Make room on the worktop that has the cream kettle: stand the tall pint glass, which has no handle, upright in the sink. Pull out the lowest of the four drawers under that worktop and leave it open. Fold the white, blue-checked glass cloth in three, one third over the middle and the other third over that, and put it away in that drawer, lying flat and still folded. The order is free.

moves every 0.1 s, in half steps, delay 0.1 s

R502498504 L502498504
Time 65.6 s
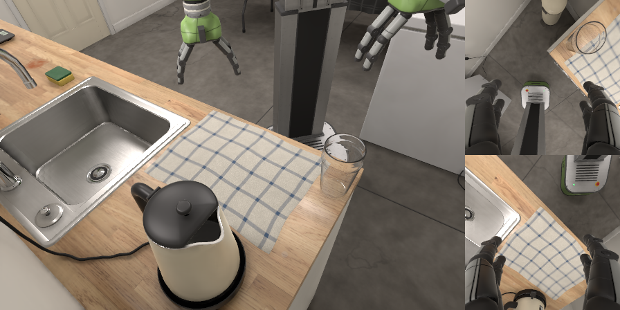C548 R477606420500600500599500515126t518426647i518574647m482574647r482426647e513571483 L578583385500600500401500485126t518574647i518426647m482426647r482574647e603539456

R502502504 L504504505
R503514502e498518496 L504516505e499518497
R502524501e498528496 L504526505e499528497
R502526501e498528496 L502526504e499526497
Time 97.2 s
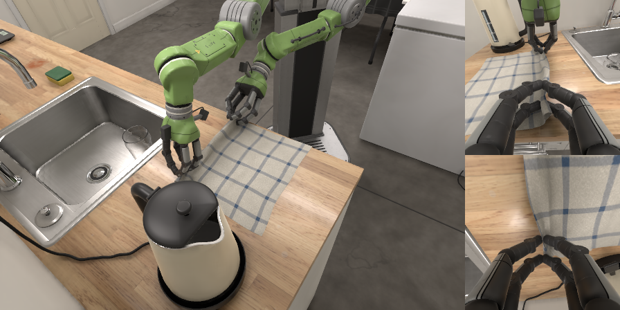C548 R458644372487596475579495439000t518493648i518509648m482505648r482495647e501590456 L491642415449541425422514561000t518504647i518495647m482492643r482508643e588609504

Rt500484499i500513499m500517499r500483499 Lt500516500i500484499m500486503r500514503
Rt500483499i500516500m500517500r500483500 Lt500517500i500482500m500484503r500517503
Rt500488500 Lt500514501m500485503
Rt500496500i500506500 Lm500493501r500507501
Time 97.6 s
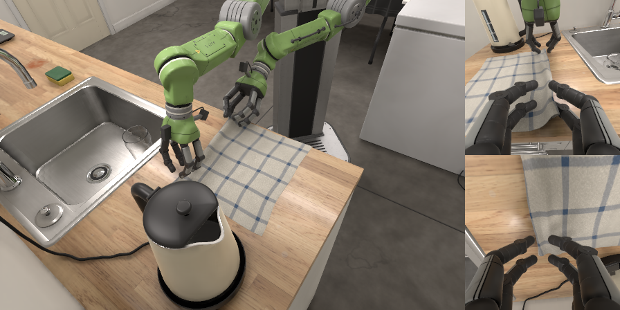C548 R458644372487596475579495439029t518477646i518522647m482521647r482479646e501590456 L491642415449541425422514561025t518521646i518480646m482479646r482522646e588609504

hold
hold
hold
R503470502 L504466500
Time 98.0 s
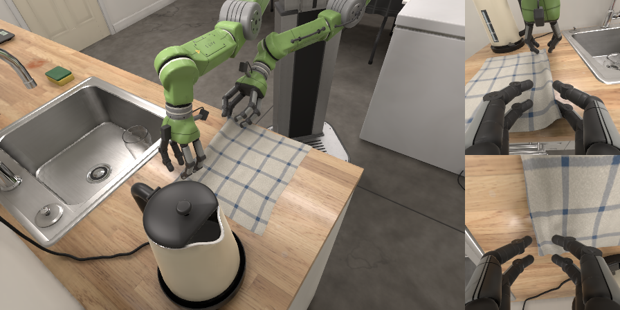C548 R458644372487596475579495439031t518477647i518523646m482523647r482477647e501590456 L491642415449541425422514561030t518523646i518477647m482477646r482523646e588609504

R508444498t500497500i500503500m500503500r500497500 L511440498502500501500t500503500i500497500m500497500r500503500
R533446481503496499500t500492500i500509500m500509500r500491500 L538448481506494506500t500509500i500491500m500492500r500509500
R560470465507492500500t500487500i500514500m500514500r500486500 L567476465510486511500t500514500i500486500m500486500r500514500
R578490452509488501500t500488500i500513500m500513500r500488500 L580498456512484515500t500512500i500487500
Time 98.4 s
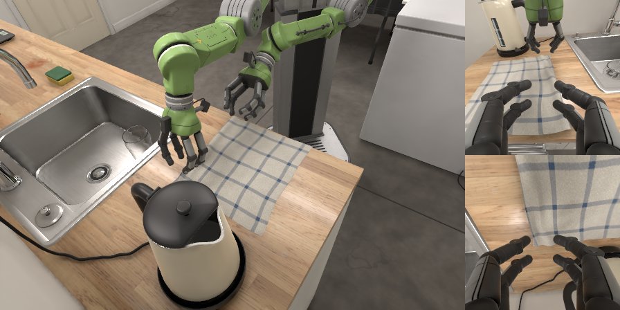C548 R464635368488596476581496441044t518470647i518530646m482530647r482470647e503585452 L499634411451542424419509558045t518531646i518470647m482470647r482530647e592610504

R580502449509488501500r500492500 L576512458509486515500
R574512454507488500500i500504500 L553526472505490510500i500496500
R561518463507490500500 L529536488
R540528478 L511540498500498500500
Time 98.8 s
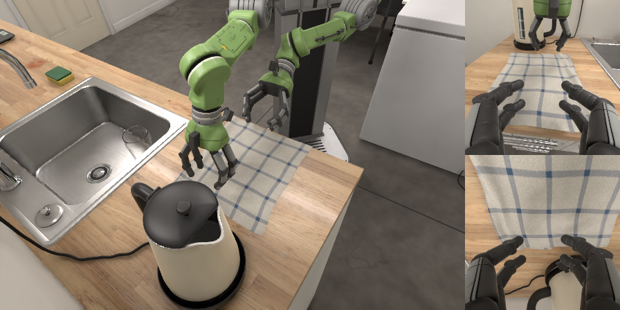C548 R479638357489598482585500448060t518462647i518538646m482538647r482463647e509575443 L510639404453542423415499552060t518538646i518462647m482463646r482537646e598613504

R523534491 L503538502
R511538502 L501524503
R505532503
R502518504
